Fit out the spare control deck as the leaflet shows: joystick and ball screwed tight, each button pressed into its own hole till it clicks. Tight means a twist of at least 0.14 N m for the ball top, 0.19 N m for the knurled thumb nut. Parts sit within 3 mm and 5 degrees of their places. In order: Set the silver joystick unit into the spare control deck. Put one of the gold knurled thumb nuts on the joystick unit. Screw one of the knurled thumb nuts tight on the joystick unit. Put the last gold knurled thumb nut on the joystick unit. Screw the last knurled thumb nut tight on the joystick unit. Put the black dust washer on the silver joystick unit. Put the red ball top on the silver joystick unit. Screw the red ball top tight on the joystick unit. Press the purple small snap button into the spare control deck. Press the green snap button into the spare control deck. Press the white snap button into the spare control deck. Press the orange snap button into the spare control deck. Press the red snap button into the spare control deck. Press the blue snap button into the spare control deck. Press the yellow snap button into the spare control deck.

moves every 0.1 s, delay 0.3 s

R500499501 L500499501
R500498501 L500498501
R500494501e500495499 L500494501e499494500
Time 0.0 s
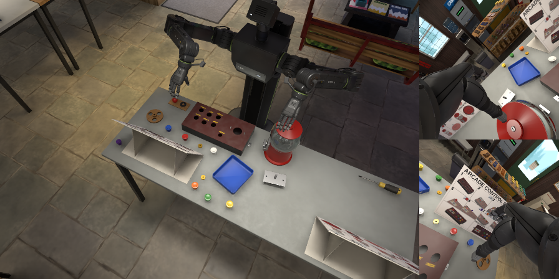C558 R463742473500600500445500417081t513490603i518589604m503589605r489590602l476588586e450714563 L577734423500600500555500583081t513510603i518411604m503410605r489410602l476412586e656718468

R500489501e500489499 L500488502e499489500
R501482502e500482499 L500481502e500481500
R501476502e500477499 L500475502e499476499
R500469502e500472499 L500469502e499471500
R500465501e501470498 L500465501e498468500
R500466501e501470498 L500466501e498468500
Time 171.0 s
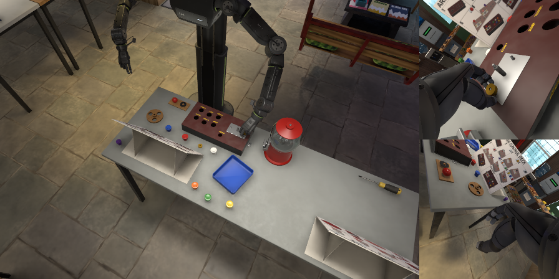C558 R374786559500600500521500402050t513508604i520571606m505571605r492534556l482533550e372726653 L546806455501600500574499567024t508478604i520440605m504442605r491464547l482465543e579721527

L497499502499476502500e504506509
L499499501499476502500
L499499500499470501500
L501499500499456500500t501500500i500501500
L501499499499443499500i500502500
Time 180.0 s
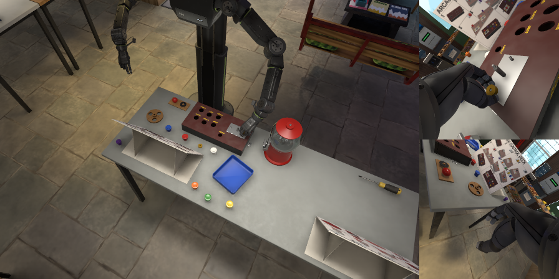C558 R373786559500600500521500402050t513508604i520571606m505571605r492534556l482533550e372726653 L546806455499600499584501554018t514476604i520445605m505446605r492466554l482467549e578723527

L499498502500527500500r500500498l500500498
L499498502500518500500t499472487m499513494r500500498l500500498
hold
Lt496471487r500500498l500500498
hold
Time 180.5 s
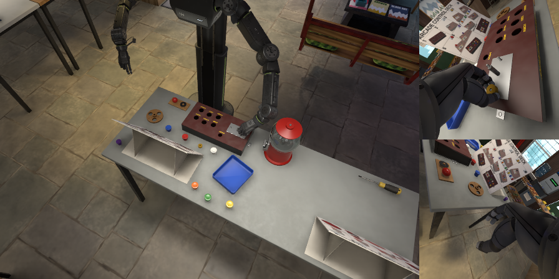C558 R374786558500600500521500402050t513508604i520571606m505571605r492534556l482533550e372726653 L546806454498600500598502518016t517475604i520446605m505447604r492466551l483467546e570728522

hold
Lt495472487r500499498l500499499
Lt496483494i499510497m501507497r500500499
Lt500498500i500501500m500501500r500500501l500500501
Lt500501500i500499500m500499500l500501501
Lt500501500i500498500m500498500r500500501
Lt499501500i500498500m500498500
Lt499502500i500497500m500498500
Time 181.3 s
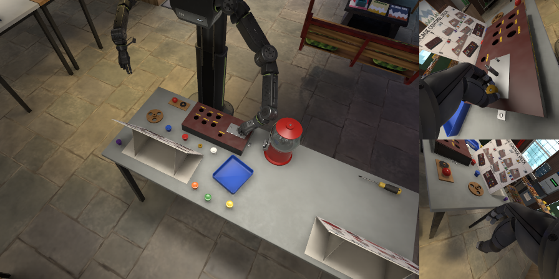C558 R374786558500600500521500402050t513508604i520571606m505571605r492534556l482533550e372726653 L546806455498600500599502513017t518476604i520445606m504447604r492466548l482466544e567728520

Lt498506500i500495500m500494500r500500502l501500501
Lt497505500m501493500r500501502l501500503
Lt496503500m501496501r500501503
Lr500500502
L500500501500491500500r500500502l500500501e509496505
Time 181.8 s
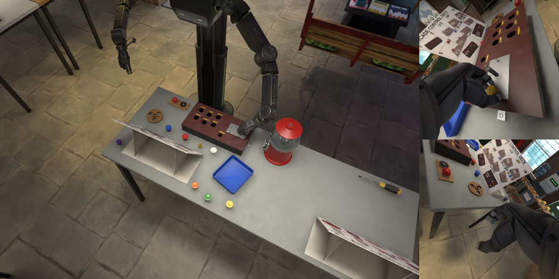C558 R373786559500600500521500402050t513508604i520571606m505571605r492534556l482533550e372726653 L545806455498600500599502513025t517480605i520441606m504443605r492466550l482467545e567728520

L501500500500472500500r500500502l500500502
L501500501500454500500
L501499502500443500500
L499499503499444501500t499496500i500504500m500504500r500499501l500500501e532468514
Lt499495500i500506500m500505500
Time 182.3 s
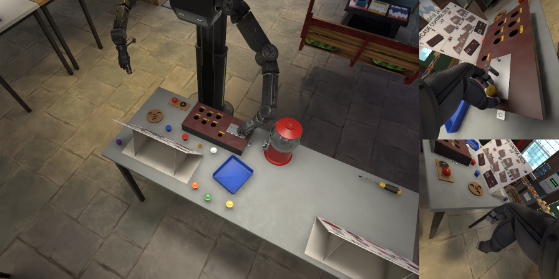C558 R373786559500600500521500402050t513508604i520571606m505571605r492534556l482533550e372726653 L546806455499600500598501521031t513483605i520439606m505439606r492467553l482467548e570727522

L497499502498481503500t500495500i500506500m500506500
L498499502499497502500t500495500i500506500m500506500
L500499502500506501500t500498500i500506500m500506500
L500499502500514500500t500499500i500502500m500501500
L500499502500521500500t501487496i499507497m500506497r500500499l500500499
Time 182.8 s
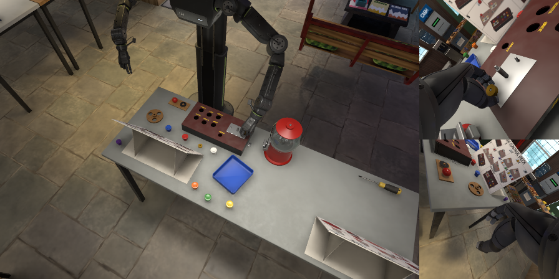C558 R373786559500600500521500402050t513508604i520571606m505571605r492534556l482533550e372726653 L545806455500600499569501572022t512479605i520444606m505444606r492466555l482467550e581718527

L501499502500527500500t503475491i498513495m500512494r500500497l500500498
L500499502500529501500t503472489i497515494m500514493
L500499502500530501500t502471488i497517494m500515493l501500498
L499499503500531500500t502471487i497518493r500500498l501499498
L499499503500531500500t501471487i498519493r500500498
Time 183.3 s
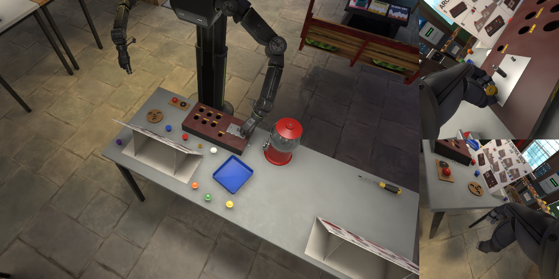C558 R374786559500600500521500402050t513508604i520571606m505571605r492534556l482533550e372726653 L546806455499600499581501559018t514476604i520446606m505446605r492466554l482467549e579722527

L499499503500529500500r499500498l500500498
L499499503500521500500
Lt499471487i496517493r500500498l500500498
hold
hold
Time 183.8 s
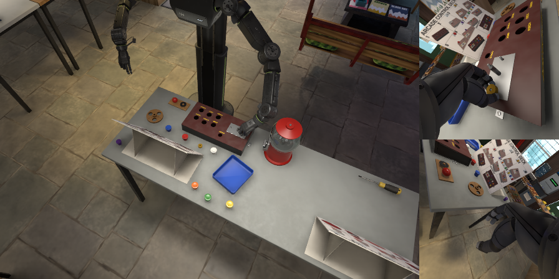C558 R374786558500600500521500402050t513508604i520571606m505571605r492534556l482533550e372726653 L546806454498600499597502523016t516475604i521446606m505448605r492466551l483466546e570727522

Lt496471486r500499499l500499499
hold
Lt497479492i499512496m500509496
Lt499494499i500504499m500503499r500501500l500501500
Lt500501500i500499500m500499500
Lt500501500i499498500m500499500
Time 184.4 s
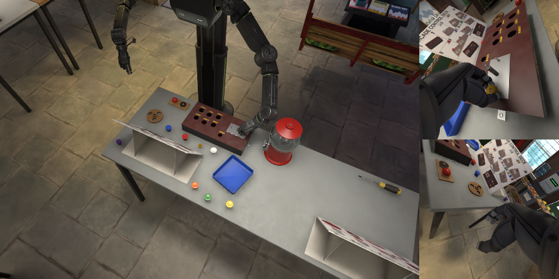C558 R374786558500600500521500402050t513508604i520571606m505571605r492534556l482533550e372726653 L545806455498600500599502513017t517476604i520446605m505448605r492466548l482466544e567728520

Lt500501500i499498500m500498500
Lt500501500i500497500m500498500
Lt499505500i500494500m500494500r500500501l501500501
Lt498505500i501495500m501493499r500501502l501501502
Lt497504500m501495500r500499504l500500504
Lt497501500m500499500r500500504
L500499500500496500500l500500502
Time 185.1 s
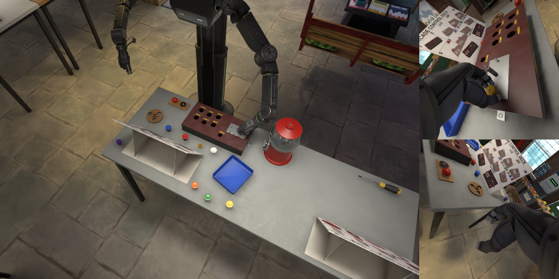C558 R373786559500600500521500402050t513508604i520571606m505571605r492534556l482533550e372726653 L546806455498600500599502513024t517479605i519442606m505443606r492467548l482467544e567728520

L501499501500478500500m500501500l500500501
L501499501500459500500r500500502l500500501e537484523
L500499502499445500500l500500501
L499499503499442500500t500498500i500502500m500502500r499499502l500500502
L498499503499456502500t500495500i500505500m500505500
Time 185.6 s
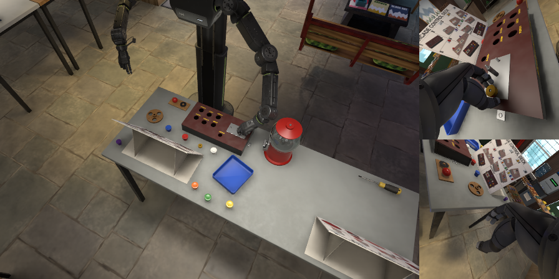C558 R373786559500600500521500402050t513508604i520571606m505571605r492534556l482533550e372726653 L546806455499600500598501518031t513483605i520438606m505439605r492467553l482467548e569728521

L497499503499476503500i500505500
L498499502499493503500t500495500i500506500m500505500
L499499501499503501500t500495500i500506500m500505500
L500499501500512500500i500506500m500501500
L501500501500520500500t500496499i499502499m500502499
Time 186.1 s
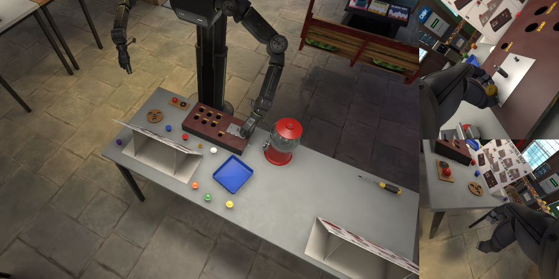C558 R373786559500600500521500402050t513508604i520571606m505571605r492534556l482533550e372726653 L546806455500600499570501572024t513479605i520443605m505443605r491466555l482467550e581719528

L501500501500526500500t501484495i498508497m500508497r500500498l501500498
L500500501500529500500t502473489i497514495m499514494
L500499501500530500500t502470486i497517494m499516493r500500497
L500499501500530500500t500470486i498518493l501500498
L500499501500530500500i498518493r500500498
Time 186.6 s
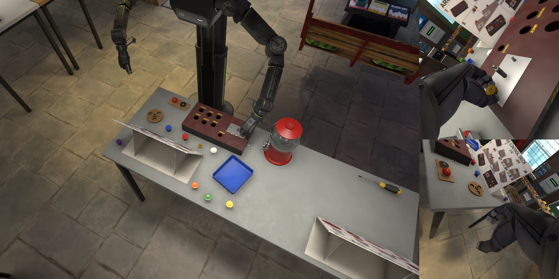C558 R373786559500600500521500402050t513508604i520571606m505571605r492534556l482533550e372726653 L546806455499600499580501561019t514476605i520445606m505445605r491466555l482467550e579722528

L500498501500530500500t497472487m501515493r500500498l500500498
L500498500500523500500t496472487r500500498l500500498
L500498501500515500500
L500498501500507500500t493472487r500500498l500500498
hold
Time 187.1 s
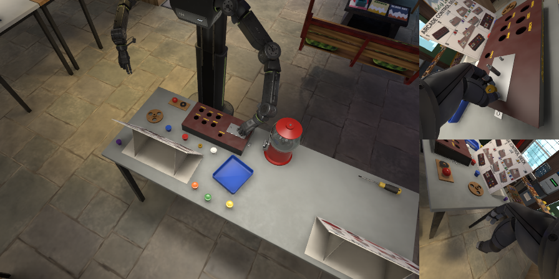C558 R373786559500600500521500402050t513508604i520571606m505571605r492534556l482533550e372726653 L546806455499600500597502525014t519473604i520447605m504447605r491466552l483467547e571728523

Lt490472487r500499498l500499498
hold
hold
Lt489472486i498516494r500499499l500499499
L501498501
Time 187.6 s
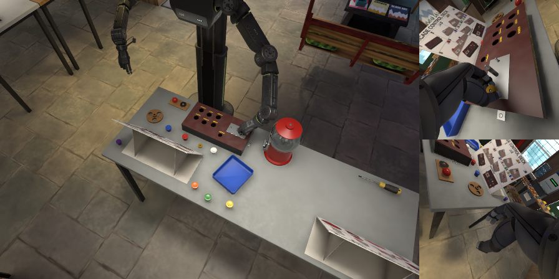C558 R374786559500600500521500402050t513508604i520571606m505571605r492534556l482533550e372726653 L545806455498600500599502513014t520474604i520447605m505447605r492466549l482466544e568728520

Lt487472486r500499499
hold
L501498501i496514495r500499499
Lt489473487i497511496m499517492
hold
hold
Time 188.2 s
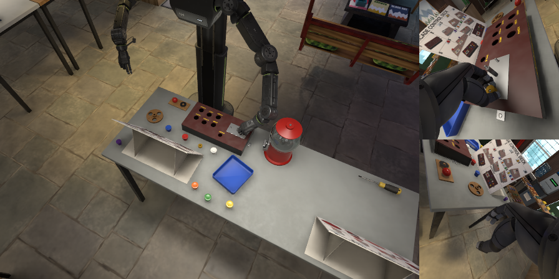C558 R373786559500600500521500402050t513508604i520571606m505571605r492534556l482533550e372726653 L545806455498600500599502513013t518473604i521450605m505445605r492464547l482465543e568728520

hold
Lt496484494i498506498m500512495
Lt499497499i500501499m500502499
Lt500501500i500499500m500499500
Lt499501500i500499500m500499500
Lt498501500i499499500m500498500
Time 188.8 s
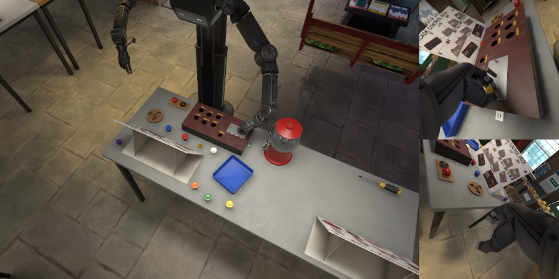C558 R373786559500600500521500402050t513508604i520571606m505571605r492534556l482533550e372726653 L545806456498600500599502513013t516474604i521450605m505445606r492464547l482465542e568729521

Lt498501500i499499500m500498500
Lt497506500i500493500m500494500r500501502l500501502
Lt496507500i499492500m500496500r500501503
Li499493499m500498499r500503504l501502505
Lt498502500i499497500r500501505l500500503
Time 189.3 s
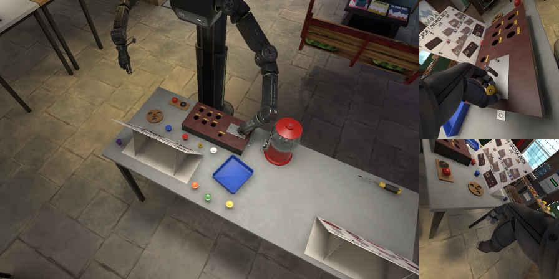C558 R373786559500600500521500402050t513508604i520571606m505571605r492534556l482533550e372726653 L546806455498600500599502513021t516477604i521445605m505441606r492464547l482465542e568728520

L500499501500492500500i499500500l500500502
L500499501500474500500r500500503l500500501e525490516
L500499501500455500500i500501500l500500501
L500499502500444500500r500500502l500500501
L499498503499443501500t500498500i500502500m500502500l501501503
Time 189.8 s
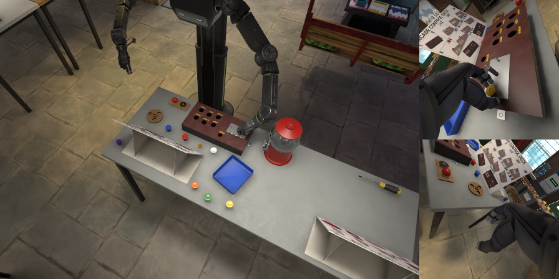C558 R373786559500600500521500402050t513508604i520571606m505571605r492534556l482533550e372726653 L546806455499600500599501516032t513483604i520438605m505439605r492466553l482466547e568728520

L498498503498460502500t500495500i500504500m500505500
L497497502498480503500i500504500
L497498502499496502500t500496500i500504500m500505500
L499499502500505501500t500496500i500504500m500505500
L500500502500513500500i500504500m500505500
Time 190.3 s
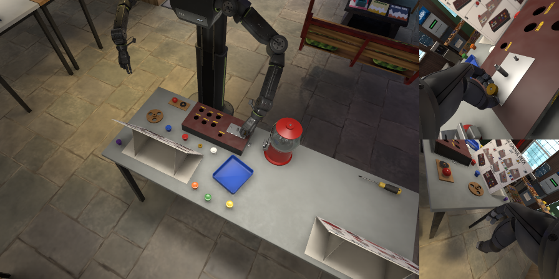C558 R374786559500600500521500402050t513508604i520571606m505571605r492534556l482533550e372726653 L546806455500600499570500571026t513480604i520441605m505442605r492466555l482468550e580720528

L501500501500521500500t500501500i500505500m500499500
L500500501500526500500t500494498i499503499m500503498
L500500501500529501500t501482494i498509497m500509496r500500498l500500498
L500499501500530501500t503471489i498514495m499515494
L501499501500530500500t502477492i499512496m499512496r500500497l501500498
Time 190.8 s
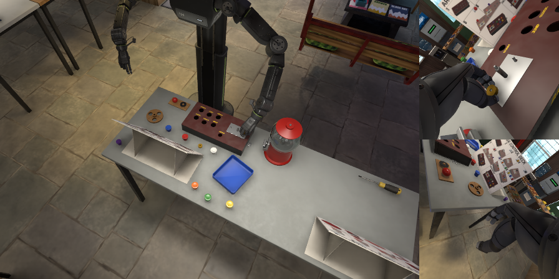C558 R373786559500600500521500402050t513508604i520571606m505571605r492534556l482533550e372726653 L546806455499600499578501562021t513478605i520445606m505444606r492466555l482468550e580721528

L500498502500531500500t501480493m500510496l501500498
L500498502500529500500t500479492m500510496r500500498
L499499502500522500500t498481493r500500498l500500498
Lt497480492r500500498l500500498
Lt497477490i498514495m501511495r500500498
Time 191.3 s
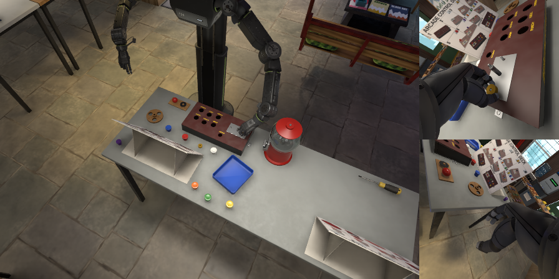C558 R374786559500600500521500402050t513508604i520571606m505571605r492534556l482533550e372726653 L546806455498600500596502527016t516475604i521445605m505446605r492466552l483468547e573727524

Lt497474488i497515494m501512494r500500498l500500498
Lt497472487i497516494m501513494r500500498l500499498
hold
L500498502t497479492i499512496m500510496
Lt499492498i500504499m500504499l500500501
